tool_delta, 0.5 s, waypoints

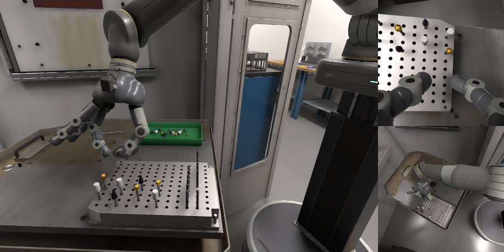R -173 241 404, -10 92 -38, -100 -9 4, 24, tips 0 -25 176, 30 123 158, 0 22 178, -30 124 157. Base. Camera 359, 0 41 91, 100 0 0

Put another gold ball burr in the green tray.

R529516522501514500501t500500500i500501499m500500500r500500501 B500500500
